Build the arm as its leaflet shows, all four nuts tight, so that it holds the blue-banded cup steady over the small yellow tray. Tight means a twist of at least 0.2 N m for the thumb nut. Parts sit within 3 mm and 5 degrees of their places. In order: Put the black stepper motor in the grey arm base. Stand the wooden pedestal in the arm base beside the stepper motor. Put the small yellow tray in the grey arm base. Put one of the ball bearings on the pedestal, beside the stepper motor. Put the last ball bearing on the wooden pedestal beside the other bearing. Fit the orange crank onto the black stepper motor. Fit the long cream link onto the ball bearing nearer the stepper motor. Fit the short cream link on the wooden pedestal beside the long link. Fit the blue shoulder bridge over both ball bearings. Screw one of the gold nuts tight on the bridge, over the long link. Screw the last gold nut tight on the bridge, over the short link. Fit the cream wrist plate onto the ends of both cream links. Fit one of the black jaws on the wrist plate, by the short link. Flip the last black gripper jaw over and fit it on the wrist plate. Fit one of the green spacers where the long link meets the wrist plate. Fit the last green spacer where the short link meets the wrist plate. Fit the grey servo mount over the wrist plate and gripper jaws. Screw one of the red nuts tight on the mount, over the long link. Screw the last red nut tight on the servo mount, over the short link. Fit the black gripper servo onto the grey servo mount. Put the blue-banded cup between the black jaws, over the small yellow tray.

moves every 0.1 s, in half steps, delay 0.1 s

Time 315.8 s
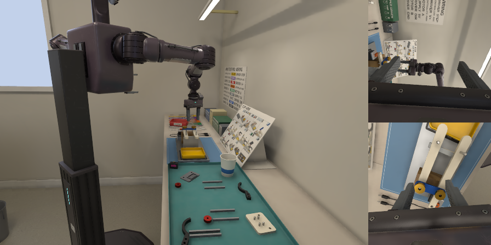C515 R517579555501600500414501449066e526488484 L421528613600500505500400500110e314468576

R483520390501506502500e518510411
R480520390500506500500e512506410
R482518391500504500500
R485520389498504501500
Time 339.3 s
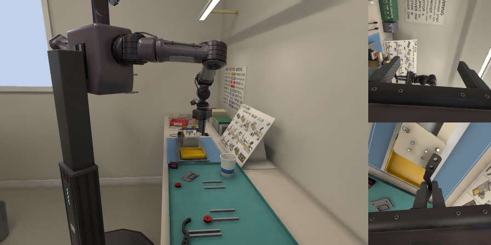C515 R529587524500600501576499565009e532487456 L421528613600500505500400500110e314468576

hold
hold
hold
R485508497499502498500
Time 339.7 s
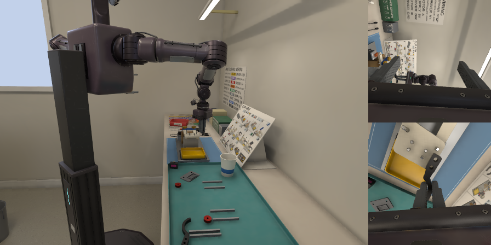C515 R529587524500600501576499565009e532487456 L421528613600500505500400500110e314468576

R473516496497502500500
R473518496498502501500
R482516497
R492514496
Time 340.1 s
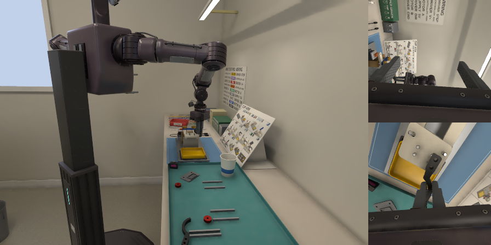C515 R525590523500600499577500564009e532489457 L421528613600500505500400500110e314468576

R497510497
R500506497
hold
hold
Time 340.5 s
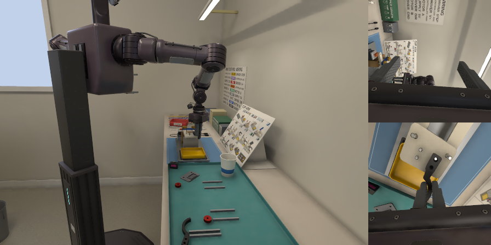C515 R524592523500600500577500563009e531490458 L421528613600500505500400500110e314468576

hold
R499504496
R499508496
R500508497
hold
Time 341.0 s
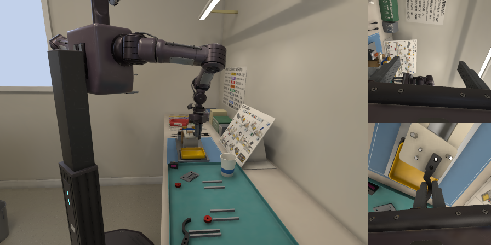C515 R524593523500600499577500563009e531491458 L421528613600500505500400500110e314468576

R499502498
hold
hold
R500502497500500500512
hold
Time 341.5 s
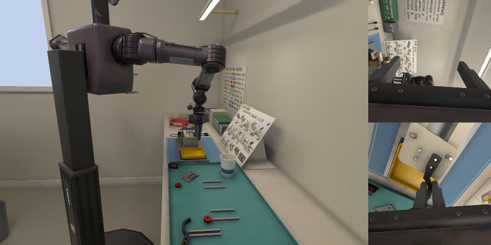C515 R524594523500600500577500563009e531491458 L421528613600500505500400500110e314468576

hold
hold
hold
hold
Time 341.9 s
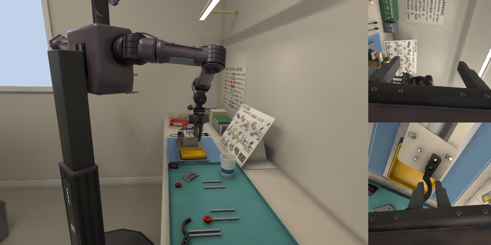C515 R524594523500600500577500563021e531491458 L421528613600500505500400500110e314468576

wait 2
R499482498
R498466494500502500500
R497458477500516500500
R493460457500534500500e500478459
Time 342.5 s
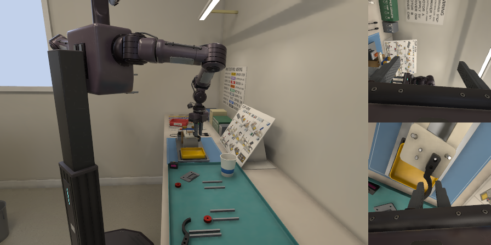C515 R524590523500600500578500563021e532489457 L421528613600500505500400500110e314468576

R493478437500550500500e496486444
R490498424500562500500
R489508419500566500500
R489510419500564500500
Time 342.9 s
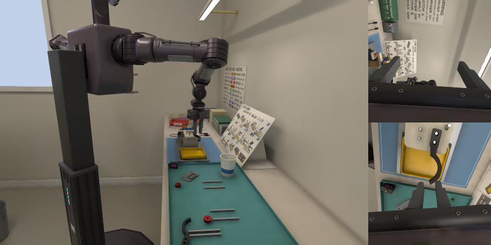C515 R522586511500600500595500532021e530487444 L421527613600500505500400500110e314468576

R490510421500564500500
R487510420500566500500
R487510420500566500500
R488510422500564500500
